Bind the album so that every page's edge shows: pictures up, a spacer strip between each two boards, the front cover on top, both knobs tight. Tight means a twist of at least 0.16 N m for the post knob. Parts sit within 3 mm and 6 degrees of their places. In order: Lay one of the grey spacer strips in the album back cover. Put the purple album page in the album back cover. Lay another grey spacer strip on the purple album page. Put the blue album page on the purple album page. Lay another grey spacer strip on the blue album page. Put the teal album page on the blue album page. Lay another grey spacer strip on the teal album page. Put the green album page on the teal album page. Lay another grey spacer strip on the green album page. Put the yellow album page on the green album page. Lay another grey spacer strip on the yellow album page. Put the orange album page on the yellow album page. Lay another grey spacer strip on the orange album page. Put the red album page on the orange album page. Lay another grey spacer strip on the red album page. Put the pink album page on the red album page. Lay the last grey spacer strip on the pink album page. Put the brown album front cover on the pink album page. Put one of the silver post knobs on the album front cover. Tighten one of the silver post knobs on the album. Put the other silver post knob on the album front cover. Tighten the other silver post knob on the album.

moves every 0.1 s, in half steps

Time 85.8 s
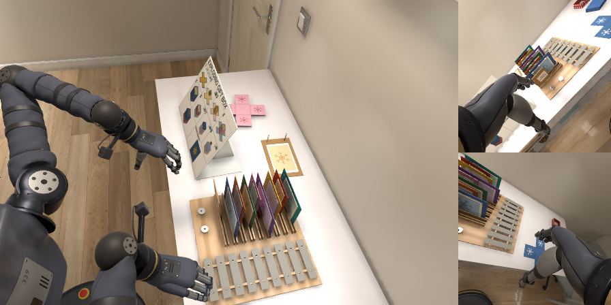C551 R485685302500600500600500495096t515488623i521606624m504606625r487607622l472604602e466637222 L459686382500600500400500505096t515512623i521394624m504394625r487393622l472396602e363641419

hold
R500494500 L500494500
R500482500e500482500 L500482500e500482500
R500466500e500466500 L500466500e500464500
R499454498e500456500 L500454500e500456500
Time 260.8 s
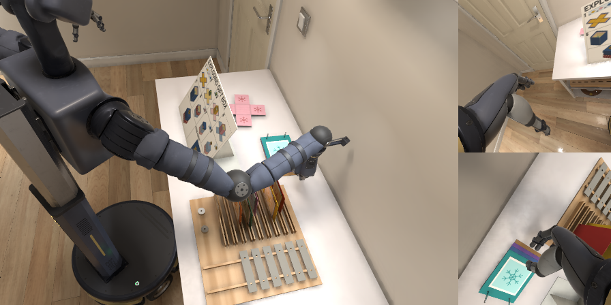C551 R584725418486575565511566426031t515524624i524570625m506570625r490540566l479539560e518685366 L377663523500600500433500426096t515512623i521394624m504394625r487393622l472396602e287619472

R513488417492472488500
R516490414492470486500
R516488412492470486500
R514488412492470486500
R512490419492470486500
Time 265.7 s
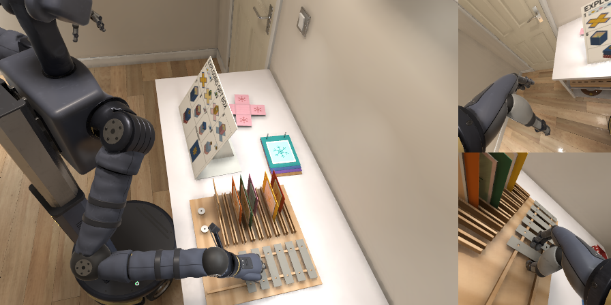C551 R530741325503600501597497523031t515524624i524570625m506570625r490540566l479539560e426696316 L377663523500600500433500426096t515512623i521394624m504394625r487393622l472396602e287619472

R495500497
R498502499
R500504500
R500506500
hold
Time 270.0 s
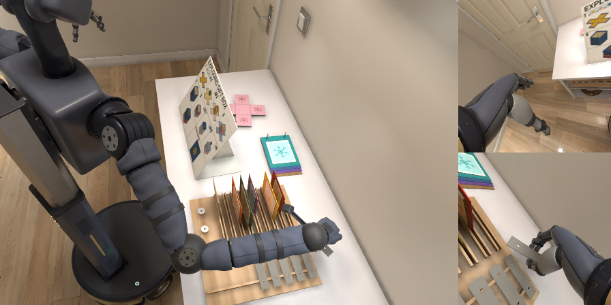C551 R585725347503600503577496563022t515529624i524566625m507566625r490542556l478541551e488683317 L377663523500600500433500426096t515512623i521394624m504394625r487393622l472396602e287619472

R540492536500468500500
R535490542500468500500
R522492554499466498500
R508492569501466498500
R494494585502468499500
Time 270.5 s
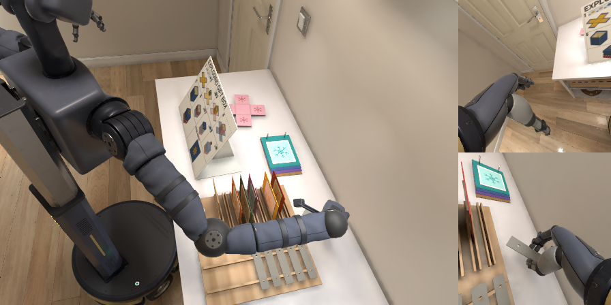C551 R591723362502600503554496584022t515529624i524566625m507566625r490542556l478541551e502677325 L377663523500600500433500426096t515512623i521394624m504394625r487393622l472396602e287619472

R484496594500470500500
R481496597500472500500
R479494598502470499500
R479494598502470499500
R479496598502470499500
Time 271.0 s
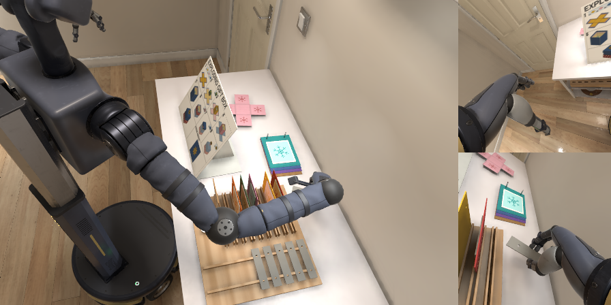C551 R586722388501600504529496596022t515529624i524566625m507566625r490542556l478541551e508679333 L377663523500600500433500426096t515512623i521394624m504394625r487393622l472396602e287619472

R480496596500472500500
R482496593500472500500
R482494593502470499500
R480494596502470501500t500508498m499495498r499501499
R480494596501472502500
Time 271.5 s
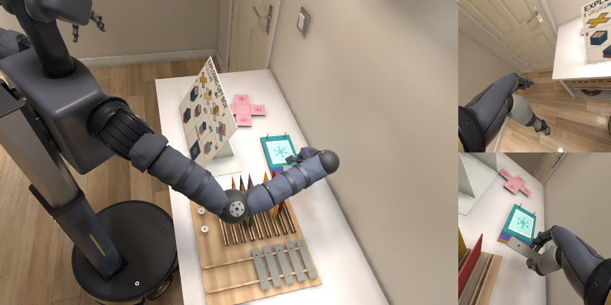C551 R581720414500600504502496600022t515529624i524565625m506566625r490543556l478542551e515682349 L377663523500600500433500426096t515512623i521394624m504394625r487393622l472396602e287619472

R480494596500472500500
R480500594502476499500
R477506592502482499500
R477512592502488499500
R479516592
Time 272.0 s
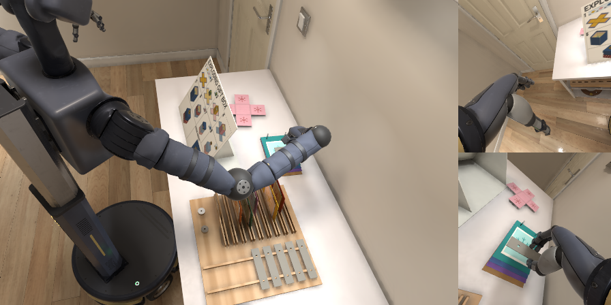C551 R576722439499600505484495599022t515529624i524565625m506565625r489543556l478542551e519684368 L377663523500600500433500426096t515512623i521394624m504394625r487393622l472396602e287619472

R480518594
R478518594
R478520588
R480520579
R483522563
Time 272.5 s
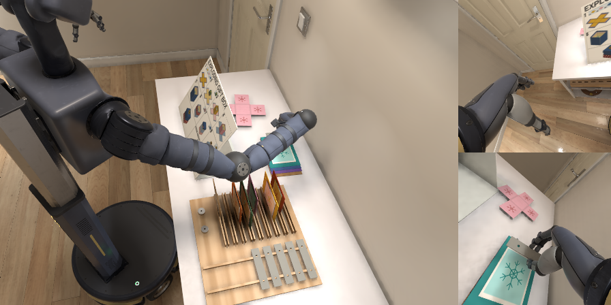C551 R570727462499600505484495599022t515529624i524565625m506565625r489543556l478542551e518685385 L377663523500600500433500426096t515512623i521394624m504394625r487393622l472396602e287619472

R488524550
R493526533
R495524525
R496522516
R498518507
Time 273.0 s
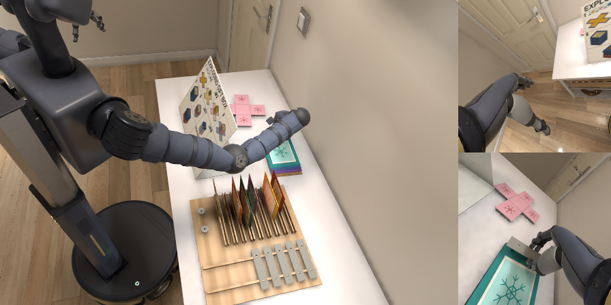C551 R568733469499600505485495599022t515529624i524565625m506565625r489543556l478542551e516686393 L377663523500600500433500426096t515512623i521394624m504394625r487393622l472396602e287619472

R499510502
hold
hold
R500500500
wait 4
R499500498
hold
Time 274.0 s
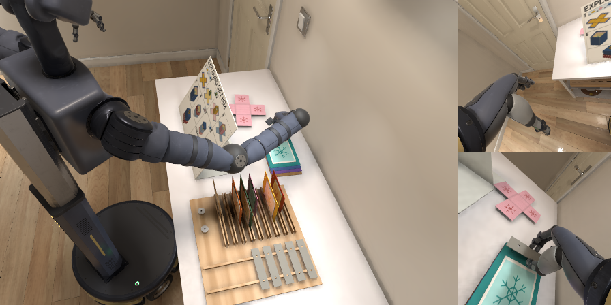C551 R568734470499600505485495599022t515529624i524565625m506565625r489543556l478542551e516686393 L377663523500600500433500426096t515512623i521394624m504394625r487393622l472396602e287619472

R499500498498500501500
R500502500
hold
R500504500
R500504500
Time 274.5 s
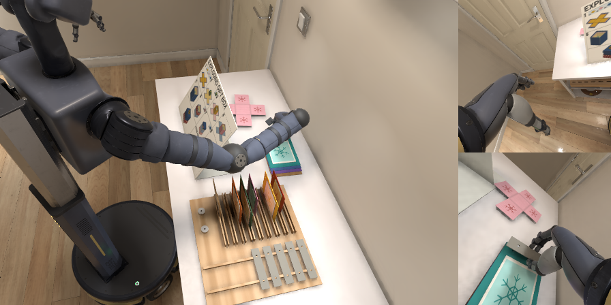C551 R568735469499600504485496599022t515529624i524565625m506565625r489543556l478542551e516686393 L377663523500600500433500426096t515512623i521394624m504394625r487393622l472396602e287619472

R500506500
R500506500
R500504500
R500504500
R499506498
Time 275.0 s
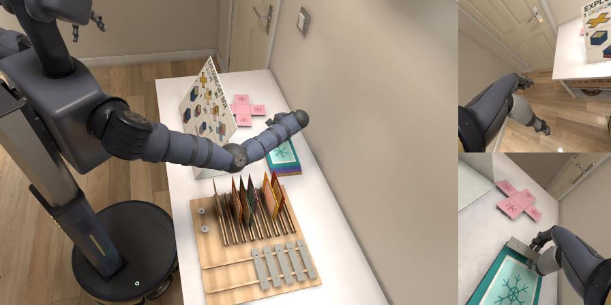C551 R568736469499600504485496599022t515529624i524565625m506565625r489543556l478542551e516686394 L377663523500600500433500426096t515512623i521394624m504394625r487393622l472396602e287619472

R499506498
hold
R500502500
hold
hold
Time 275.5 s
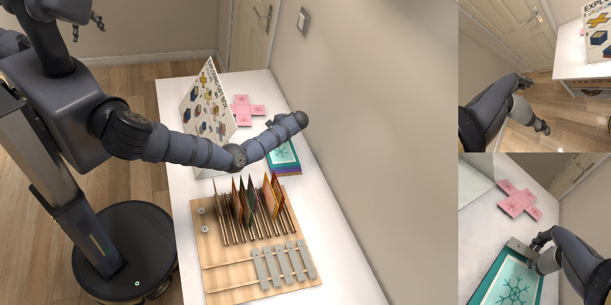C551 R568737469499600504485496599022t515529624i524565625m506565625r489543556l478542551e515687394 L377663523500600500433500426096t515512623i521394624m504394625r487393622l472396602e287619472

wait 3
R500504500
R500510500
R500512500
R500510500
R500506500
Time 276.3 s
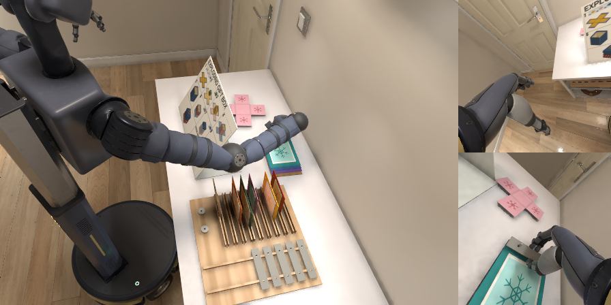C551 R568739469499600504485496599022t515529624i524565625m506565625r489543556l478542551e515687395 L377663523500600500433500426096t515512623i521394624m504394625r487393622l472396602e287619472

hold
hold
Rt500506499i500497499m500497499
Rt500502500i500499500m500499500
Rt500499500i500501500m500501500
Rt500498500i500503500m500502500
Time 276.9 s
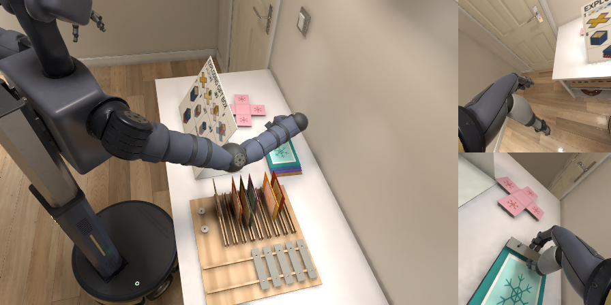C551 R568740469499600504485496599024t514527624i524566625m506566625r489543556l478542551e515687395 L377663523500600500433500426096t515512623i521394624m504394625r487393622l472396602e287619472

R500500500t500497500i500504500m500504500
Rt500497500
Ri500503500r500499502l500499502
Rm500501500r500499504l501497503
Rt501499500m500501500r501497505l501498505
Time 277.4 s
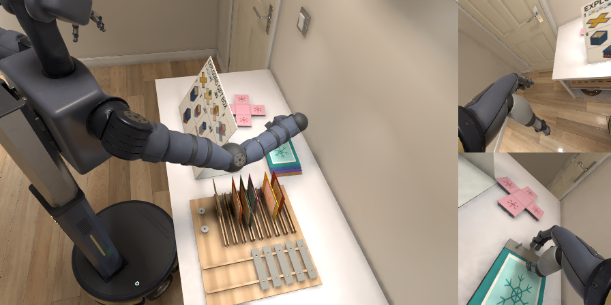C551 R568740469499600504485496599032t514524624i524571625m506570625r490542558l478540553e515687395 L377663523500600500433500426096t515512623i521394624m504394625r487393622l472396602e287619472

Rr500499506l500499503
Rr500500504l500500502
R500494500r500500504l500500502
R500486500r500500502
R502472499r500500502l501500502
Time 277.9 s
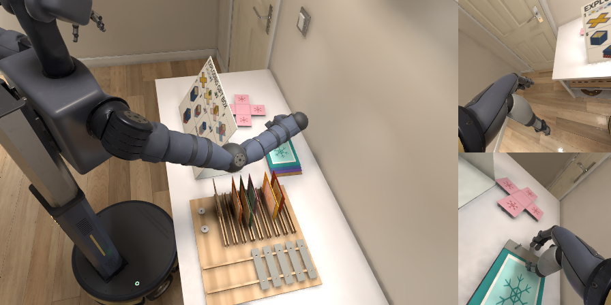C551 R568738469499600504485496599033t515523624i524571625m506571625r490540565l478539557e515687394 L377663523500600500433500426096t515512623i521394624m504394625r487393622l472396602e287619472

R502462499
R501454498l500500502
R499456498
R500466500l500500501
R502480499
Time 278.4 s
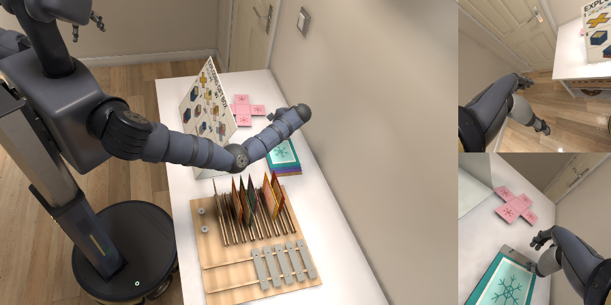C551 R568728469499600504485496599033t515523624i524571625m506571625r490541566l478539560e517685392 L377663523500600500433500426096t515512623i521394624m504394625r487393622l472396602e287619472

R502490499
hold
hold
hold
R498498494502500501500t500505500i500495500m500495500
R500494487503502503500
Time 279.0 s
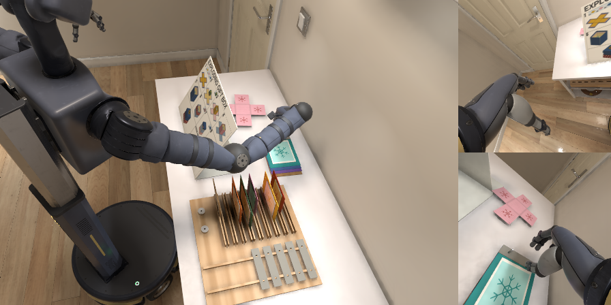C551 R568727469499600505485495599031t515524624i524570625m506570625r490541566l479539560e517684392 L377663523500600500433500426096t515512623i521394624m504394625r487393622l472396602e287619472

R503488476504506507500i500495500m500495500e505500474
R507484469507508510500t499500500i500499500m500499500
R510480455510512514500t500504499i500498499m500498499r500500499l500500499
R511476447511514517500t500502500i500497500m500498500r500500501l501500500
R515472437514516521500t500502500i500499500m500499500r500499500
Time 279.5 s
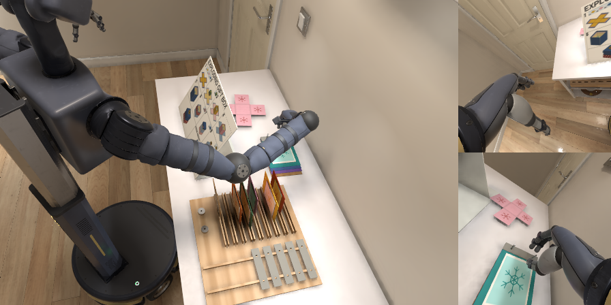C551 R570722459489599513494487599020t515530624i524564625m506564625r490541565l479539559e518685382 L377663523500600500433500426096t515512623i521394624m504394625r487393622l472396602e287619472

R516470433515516523500t500505499i499497500m500497500r500500498l500500498
R515468431515518523500t500501500i500499500m500499500r500499500l499500500
R512468430516518525500t500504499i500497499m500498499r500500499l500500499
R510470428516518525500t500498501i500501500m500501500r500500501l500500501
R508470429515516523500
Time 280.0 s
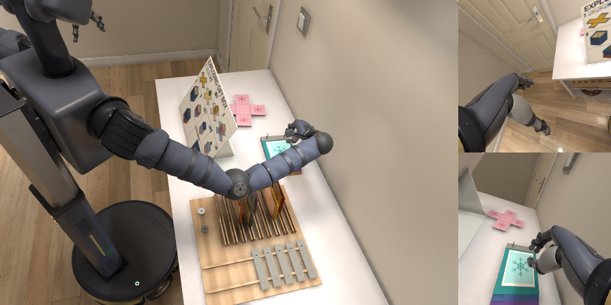C551 R573713442473591530515473595014t515533624i523562625m506562624r490540565l479539559e517687368 L377663523500600500433500426096t515512623i521394624m504394625r487393622l472396602e287619472

R502474430515516523500m500501501r500500501
R499478434515518523500
R491482434515518523500
R486486433515518523500
R482490432516518525500
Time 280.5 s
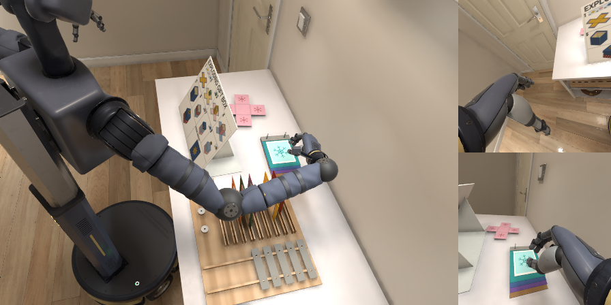C551 R571707424462579548536465587018t515531624i523563625m506563625r490540566l478539559e511690353 L377663523500600500433500426096t515512623i521394624m504394625r487393622l472396602e287619472

R484488432518516524500e466514441
R484488432517516522500
R484486432515516523500
R484486432515518523500
R482488432516518525500
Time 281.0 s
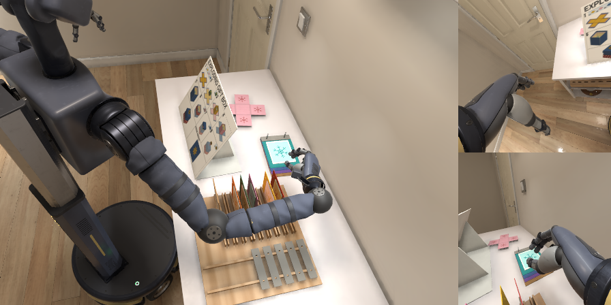C551 R567703406456562565557463573018t515531624i523563625m506563625r490540566l478539559e500694339 L377663523500600500433500426096t515512623i521394624m504394625r487393622l472396602e287619472

R482488432516516525500
R484486432515516523500
R485486434515516523500
R481488435515516523500
R478490433515516523500
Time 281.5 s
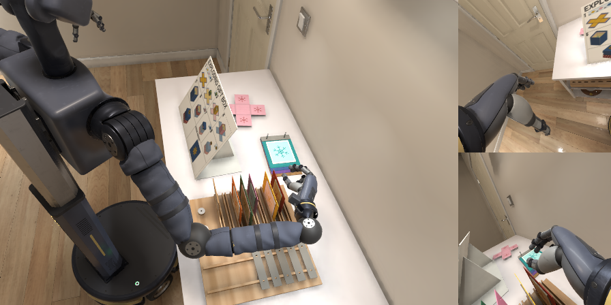C551 R562698389457542580575467557018t515531624i523563625m506563625r490540566l478539559e488699331 L377663523500600500433500426096t515512623i521394624m504394625r487393622l472396602e287619472

R478494432517516522500
R471502431517516522500
R464512429516518525500e437514477
R456524430515516523500
R450532431514516521500
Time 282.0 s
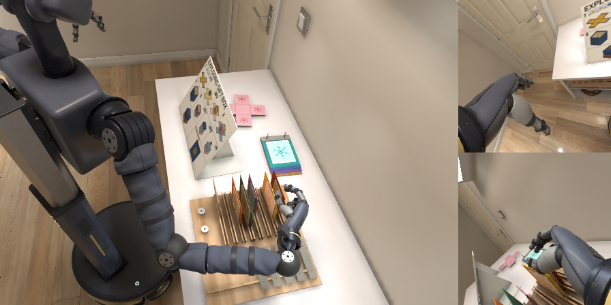C551 R554699370465521591589478540018t515531624i523563625m506563625r490540566l478539559e472703325 L377663523500600500433500426096t515512623i521394624m504394625r487393622l472396602e287619472

R445538433514516521500
R443538434514514521500
R444542439514514519500
R450548450513512517500
R460556472510508512500e458510506
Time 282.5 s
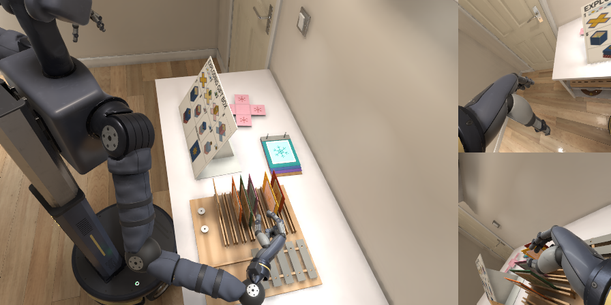C551 R540710354476503597597490524018t515531624i523563625m506563625r490540566l478539559e454708325 L377663523500600500433500426096t515512623i521394624m504394625r487393622l472396602e287619472

R473560493504506507500
R484556509501502504500
R492548515501500502500
R496532514
R496520507500500500500
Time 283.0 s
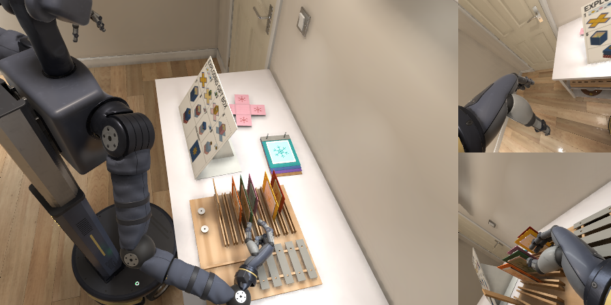C551 R536723355478500598597493522018t515531624i523563625m506563625r490540566l478539559e450711328 L377663523500600500433500426096t515512623i521394624m504394625r487393622l472396602e287619472

hold
hold
hold
R501500502
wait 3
R499498504
